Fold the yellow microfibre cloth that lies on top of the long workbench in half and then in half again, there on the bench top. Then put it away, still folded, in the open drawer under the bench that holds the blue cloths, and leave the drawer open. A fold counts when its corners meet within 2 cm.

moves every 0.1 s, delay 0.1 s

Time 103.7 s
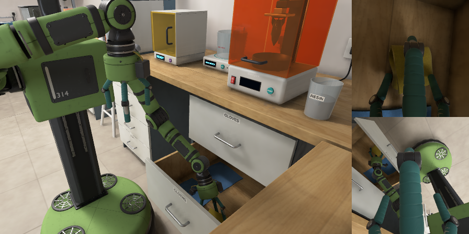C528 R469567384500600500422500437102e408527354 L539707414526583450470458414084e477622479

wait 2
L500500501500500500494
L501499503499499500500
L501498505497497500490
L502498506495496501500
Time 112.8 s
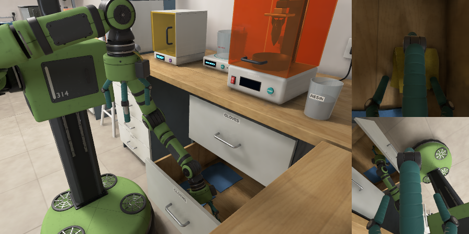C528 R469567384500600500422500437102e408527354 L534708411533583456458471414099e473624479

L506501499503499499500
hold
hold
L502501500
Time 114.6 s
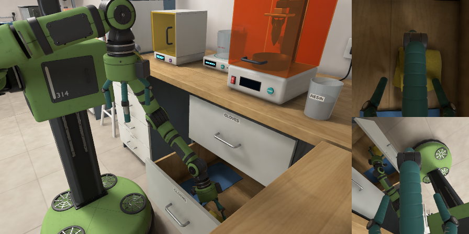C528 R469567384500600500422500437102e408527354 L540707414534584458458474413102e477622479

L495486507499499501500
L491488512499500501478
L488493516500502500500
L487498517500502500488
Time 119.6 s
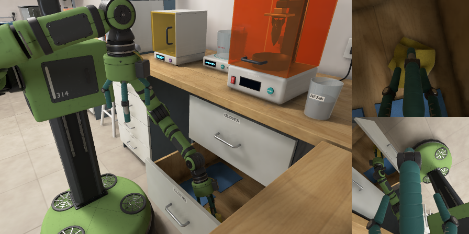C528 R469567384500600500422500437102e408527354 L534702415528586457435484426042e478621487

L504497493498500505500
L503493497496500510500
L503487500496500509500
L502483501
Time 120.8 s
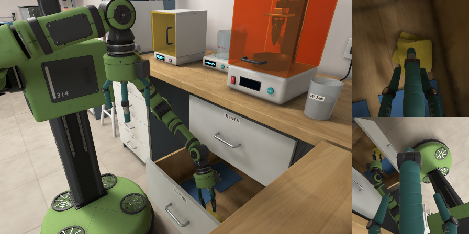C528 R469567384500600500422500437102e408527354 L534696419520587454437476426042e481618494

hold
hold
hold
L500503503502498502500
L500506507505497503503
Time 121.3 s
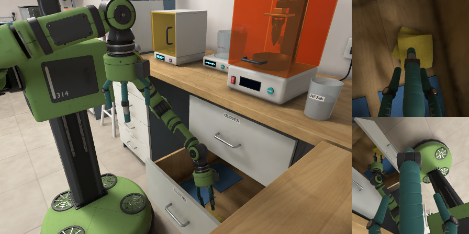C528 R469567384500600500422500437102e408527354 L533696421520587454437475426042e480618496

L500510512510494505500
L499514515513493506500
L499515514513493506500
L499515511510494505500
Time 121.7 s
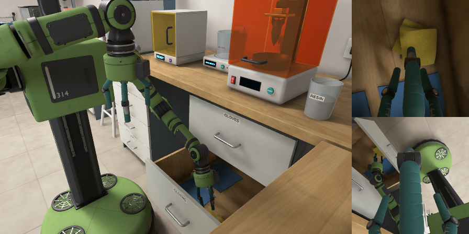C528 R469567384500600500422500437102e408527354 L533699424518591462441479422045e481618494

L500517507
L500519504
L501520501
L501519499500500500492
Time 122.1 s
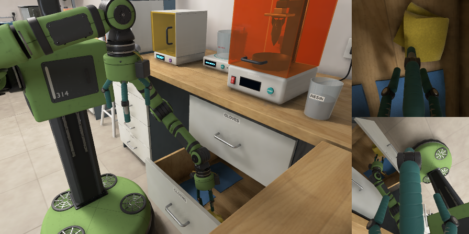C528 R469567384500600500422500437102e408527354 L533703427516594470446483417045e482619490

L502514497497500498500
L502508497494500496484
L502503495490500494500
L502501495488500494490
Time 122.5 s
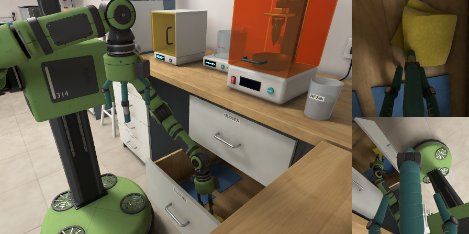C528 R469567384500600500422500437102e408527354 L533709427517593469446482418029e481620487

L503500494485500493500
L503500494484500492490
L503499494486499492500
L503499496489499494495
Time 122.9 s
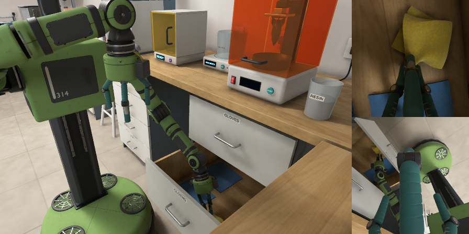C528 R469567384500600500422500437102e408527354 L534709425522588457445475420016e479620490

L503498496492499495495
L503498497495500497500
L502498498497500498500
hold
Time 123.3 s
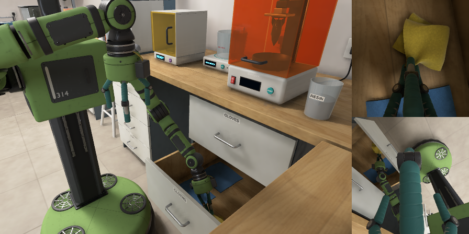C528 R469567384500600500422500437102e408527354 L535709423529580447443470423007e477621491

hold
hold
hold
L501494498
L503488495501500501500
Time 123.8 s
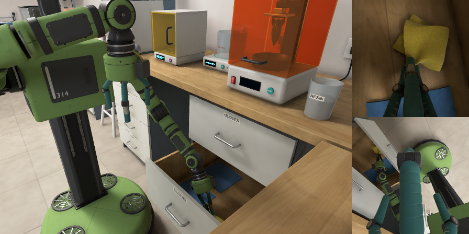C528 R469567384500600500422500437102e408527354 L535708423529579446443469424007e478621491

L505483492502500501500
L507480490502500501500
L507481489503500501500
L507483490
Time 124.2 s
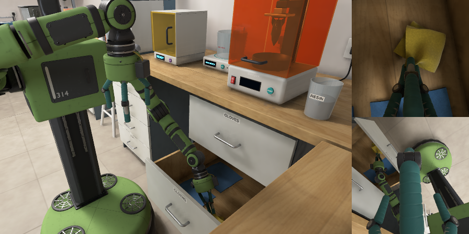C528 R469567384500600500422500437102e408527354 L536704421528580447443470423007e478620492

L505488492502500501500
hold
hold
hold
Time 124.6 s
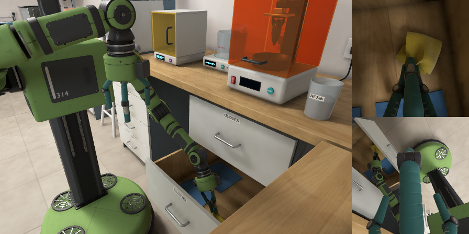C528 R469567384500600500422500437102e408527354 L538700419528582449444471423007e479620491

L500500500
hold
L500500499
L499495497501498501500
L499490494503495502500
L498482490506491504500
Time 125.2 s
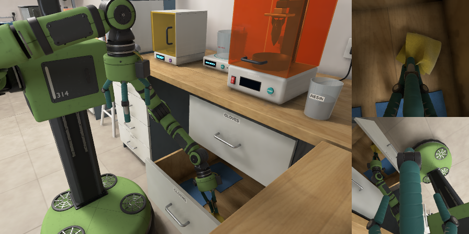C528 R469567384500600500422500437102e408527354 L538699418527582450444471422007e479620491

L498477487508488505500
L499476487507487505500
L500479490506489504500
L500487494504492502500
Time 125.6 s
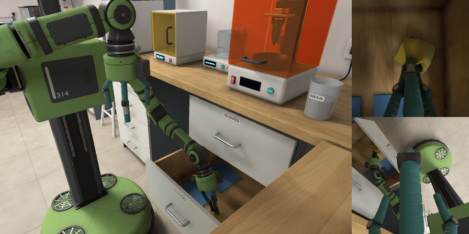C528 R469567384500600500422500437102e408527354 L538693414528587459455474414007e477622488

hold
hold
hold
hold
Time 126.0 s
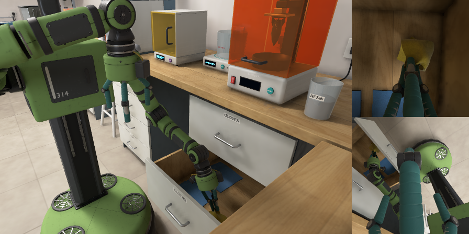C528 R469567384500600500422500437102e408527354 L538690413529588463460476411007e476622485

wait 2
R500498500 L500498500
R500495500e500495500 L500495500e503494502
R500490500e500490500 L500490500e503489502
R500484500e500484500 L500485501e503483501
R500480500e500480500 L500479500e501478500
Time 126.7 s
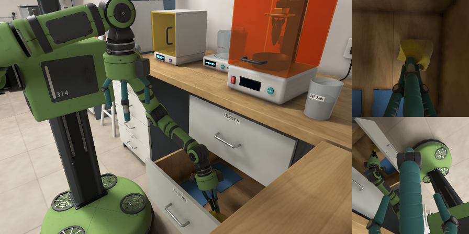C528 R469566384500600500422500437102e408525354 L538689413529588463460476411007e477621486

R500475500e500475500 L500475500e501474499
R500471500e500471500 L500470500e500472500
R500466500e500469501 L500466500e501471501
R500466500e500469501 L500466500e500471501
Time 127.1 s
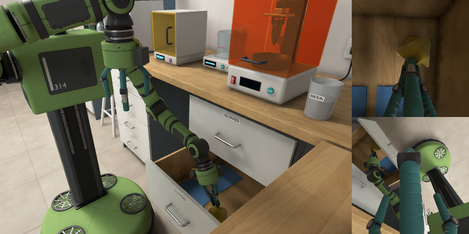C528 R469558384500600500422500437102e408518354 L538682413529588463460476411007e477614486

R500467500e500469501 L500467500e501471501
R500470501e500470500 L500470500e500471500
R500471500e500471500 L500471500e500471500
R500471500e500471500 L500471500e500471500
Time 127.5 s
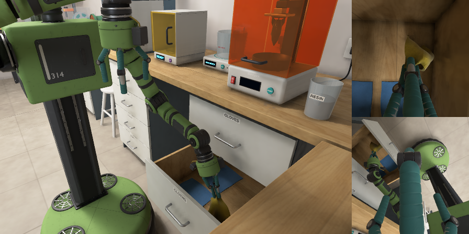C528 R469548384500600500422500437102e408509354 L538671413529588463460476411007e477605486

R500471500e500471500 L500471500e500471500
R500471500e500471500 L500472500e500471500
R500471500e500471500 L500471500e500471500
R500472500e500472500 L500472500e500471500
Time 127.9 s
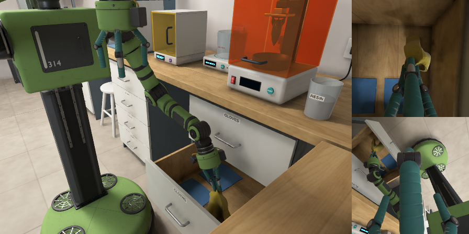C528 R469539384500600500422500437102e408499354 L538662413529588463460476411007e477595486

R500472500e500472500 L500472500e500471499
R500471500e500471500 L500471500e500471500
R500471500e500471500 L500471500e500471500
R500472500e500471500 L500471500e500471499
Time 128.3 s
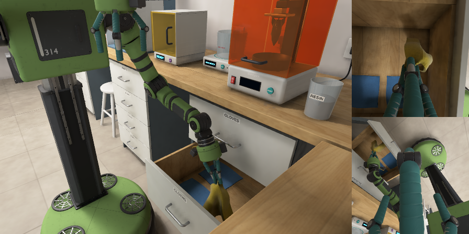C528 R469530384500600500422500437102e408491354 L538653413529588463460476411007e477586486

R500471500e500471500 L500471500e500471500
R500472500e500471500 L500471500e500471500
R500470500e500471500 L500470500e500471500
R500471500e500471500 L500471500e500471500
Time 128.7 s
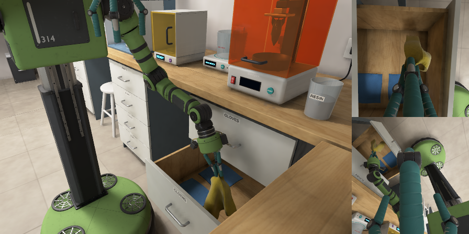C528 R469521384500600500422500437102e408481354 L538644413529588463460476411007e477577486

R500470500e500471500 L500471500e500471500
R500472500e500472500 L500472500e500471499
R500472500e500471500 L500472500e500471499
R500472500e500471500 L500472500e500471499
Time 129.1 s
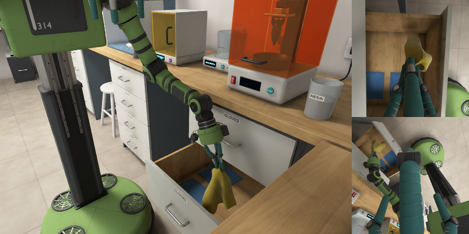C528 R469512384500600500422500437102e408472354 L538635413529588463460476411007e477568486

R500470500e500470500 L500470500e500471500
R499471500e500471500 L500471500e500471500
R500470500e500471500 L500470500e500471500
R500472500e500471500 L500472500e500471500
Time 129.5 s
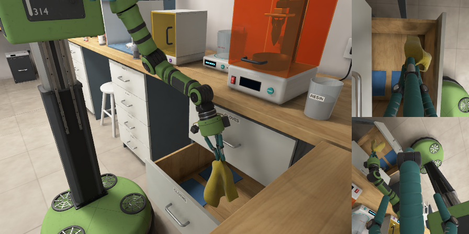C528 R469503384500600500422500437102e408463354 L538626413529588463460476412007e477559486

R500471500e500471500 L500471500e500471500
R500471500e500471500 L500471500e500471500
R500471500e500471500 L500471500e500471500
R500472500e500472500 L500472500e500471499
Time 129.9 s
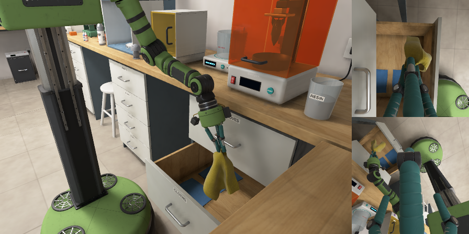C528 R469494384500600500422500437102e408454354 L538617413529588463460476411007e477550486

R500476500e500473499 L500476500e500471498
R500481500e500477498 L500480500e500474497
R500486500e500483499 L499485500e500481498
R500491500 Le500488499
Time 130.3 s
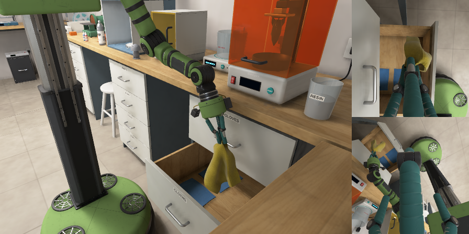C528 R469486384500600500422500437102e408446354 L538609413529588463460476411007e477541486

hold
L500498500
hold
hold
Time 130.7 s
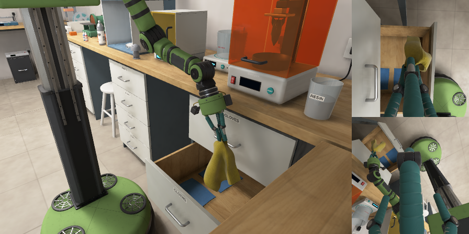C528 R469484384500600500422500437102e408443354 L537607413529588463460476411007e477538486

hold
hold
hold
hold
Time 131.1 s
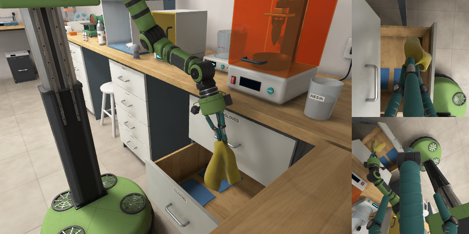C528 R469484384500600500422500437102e408443354 L538607413529588463460476411007e477538486

hold
hold
hold
hold
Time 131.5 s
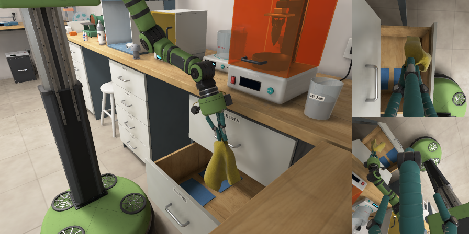C528 R469483384500600500422500437102e408443354 L538607413529588463460476411007e477538486

hold
hold
hold
hold
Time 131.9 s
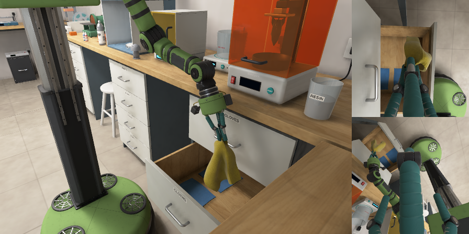C528 R469483384500600500422500437102e408443354 L538607413529588463460476411007e477538486

hold
hold
hold
hold
